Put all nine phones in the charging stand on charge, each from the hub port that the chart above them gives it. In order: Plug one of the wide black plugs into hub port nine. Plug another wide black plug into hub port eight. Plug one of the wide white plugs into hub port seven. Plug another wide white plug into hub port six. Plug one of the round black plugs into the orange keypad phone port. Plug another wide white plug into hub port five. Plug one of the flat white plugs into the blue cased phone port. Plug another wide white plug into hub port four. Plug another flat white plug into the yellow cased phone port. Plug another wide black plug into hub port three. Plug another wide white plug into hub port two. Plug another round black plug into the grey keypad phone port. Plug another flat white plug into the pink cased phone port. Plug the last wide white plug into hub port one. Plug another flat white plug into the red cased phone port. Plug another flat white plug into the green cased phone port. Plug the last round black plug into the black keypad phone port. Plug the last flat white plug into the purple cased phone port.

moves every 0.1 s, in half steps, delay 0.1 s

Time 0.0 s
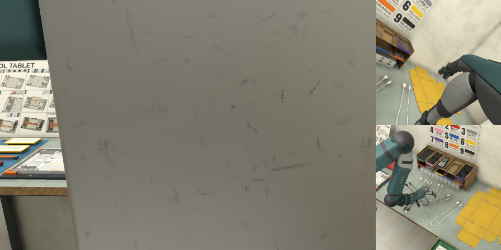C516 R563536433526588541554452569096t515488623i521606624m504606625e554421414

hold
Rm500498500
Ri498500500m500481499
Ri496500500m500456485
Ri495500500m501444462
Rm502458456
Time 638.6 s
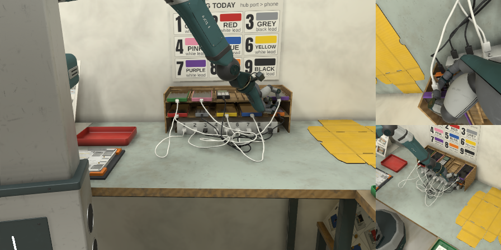C516 R578556515593502537494599509000t518536606i519555608m506545563e479459471

R501500493500502500500t500493501i499508499m500499503
R497502489t499495500i499508499m500499507
R497502486500502500500t499499499i499504500m500498508
R497502486m500499507
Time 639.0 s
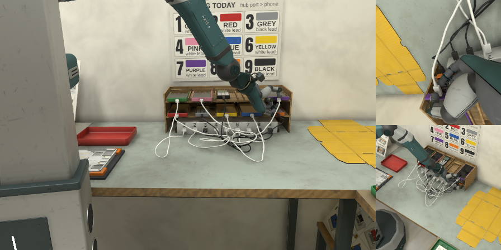C516 R578556513593502537494599510009t518530607i518563607m506544567e479458470

Rm500500505
R498500496i500499500m500500502
Rm500501502
hold
hold
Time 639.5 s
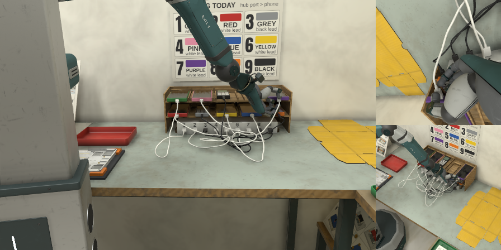C516 R578556512593502536494599510007t517531606i518563608m506543573e479458469

hold
R497500497
R496500493500502500500
R497500492
R497500494
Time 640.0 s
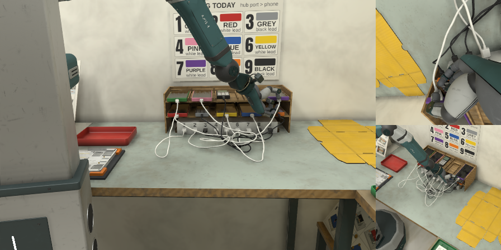C516 R578556511593502536494599510008t518531606i518563608m506544574e479457469

hold
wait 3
Rt500505500i501495500
hold
Ri500495500
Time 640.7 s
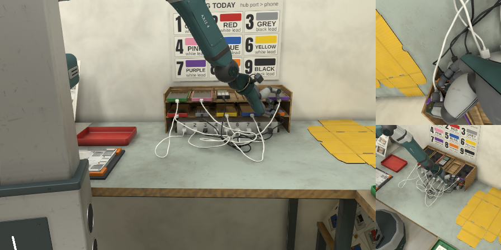C516 R577556510594502535494599510007t518531606i518563608m506544574e479457469

Ri500495500
Ri500495500
Rt500496500i501495500
Rt500498500i500499499
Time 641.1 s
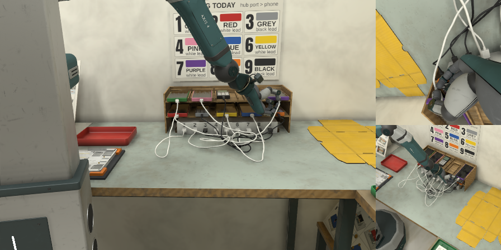C516 R577556510594502535494599510000t518536606i519556608m506544574e479457469

Rt501506497i502494496m500500499
R500498500t502515492i503488491m500500497
Rt503520488i504483487
Rm500500497
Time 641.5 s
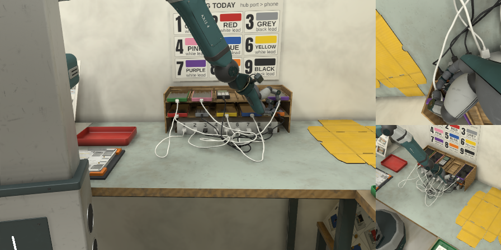C516 R577556510593502535494599510000t518535606i520554607m506544573e479457469

Rt503520487i504482487m500500497
Rm500500497
R501498501t503521487i504481487m500500497
R504498501
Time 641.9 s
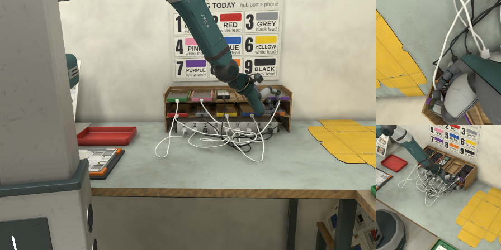C516 R577556510594502535494599510000t518535607i519554608m507544569e479457469

R506498503i504481486m500500497
R507498504
R506496505
R504496507t503522486i504481486m500500497
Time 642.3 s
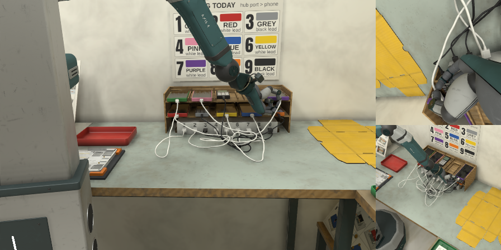C516 R578556510594502535494599510000t518535607i519553608m507544566e479457469

hold
hold
R502498510500500500500
hold
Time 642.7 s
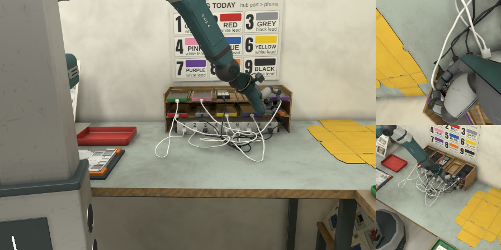C516 R578556510594502535494599510000t517535607i519553608m507544563e479457469

R503498511
R503498511
hold
hold
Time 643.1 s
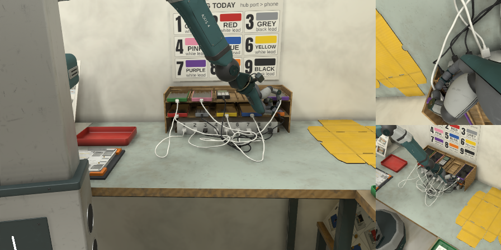C516 R578556511593502535494599510000t518535607i519553608m507544563e479457469

hold
R502496507t502520488i504483488m500501501
R503498506t500511495i501493494m500500505
R502498504t499500499i499506499m500498508
R500498503t499495499i499510500m500499505
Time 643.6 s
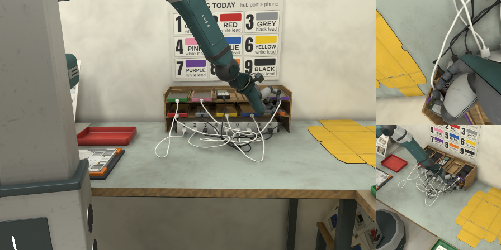C516 R578556511593502535494599510000t519535607i519553608m507544564e479457469

R493500502t499493499i499511500m500498504
R486500498500500500500t499493500i499507501m500500502
R476496496500498500500t500497500m500501504
R472492495t500500501i500500501
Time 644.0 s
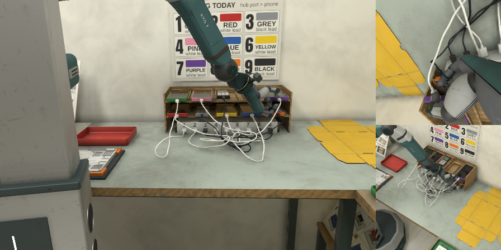C516 R576556512593502536494599510009t518530606i518564607m507542571e479456470

R473472491504504501500t500501500i500499500
R474450487510508504500t500501500
R479440472512514508500
R485440461513518512500
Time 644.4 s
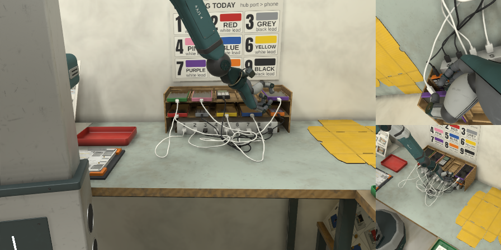C516 R571552510594502535493599512010t518529607i518564608m507544574e476448468

R492450459512518511500
R495460465509514508500
R498478479504508507500
R500492492
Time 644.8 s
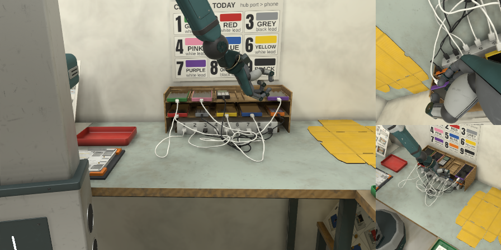C516 R568539501597507523488597523009t518530607i518564608m507544574e471436464

hold
hold
hold
hold
R477494501
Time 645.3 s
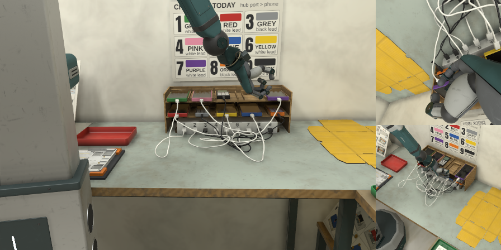C516 R567538500597508522486596524009t518530607i518564608m507544574e471435463

R452490501501496499500
R426484499501494499500
R409482500501494501500
R402480502501492501500
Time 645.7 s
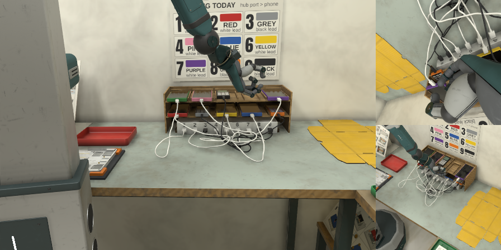C516 R558536500597508524487596524009t518530607i518564608m507544574e466430463

R400480502500492500500
R395480500501492501500
R395480500501490501500
R401482500501490499500
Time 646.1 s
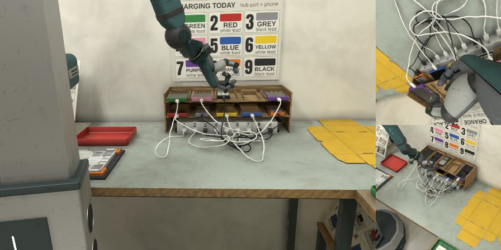C516 R539533501595508529485596524009t518530607i518564608m507544574e456420462

R409484500501490499500
R428486501501492501500
R449490502501494501500
R473494502500496500500
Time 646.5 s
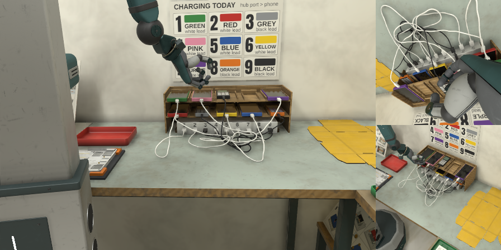C516 R517528501593508536483596524009t518530607i518564608m507544574e447413461

hold
R499500501
hold
hold
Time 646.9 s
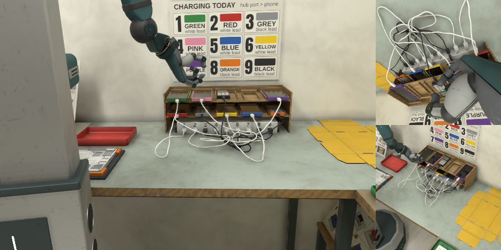C516 R514528501592508538482596524009t518530607i518564608m507544574e445411461

hold
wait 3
R495504509497498506500
R489508517493498513500
R484510523491496519500
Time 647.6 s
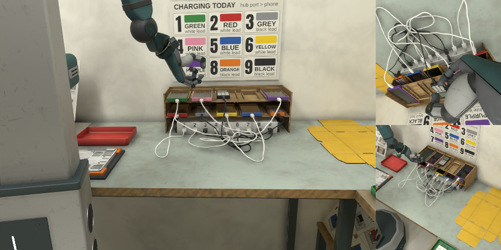C516 R513528502592510538480595523009t518530607i518564608m507544574e444411461

R478512523488496522500
R467516526485494522500
R456520530486492520500
R440526529489490517500
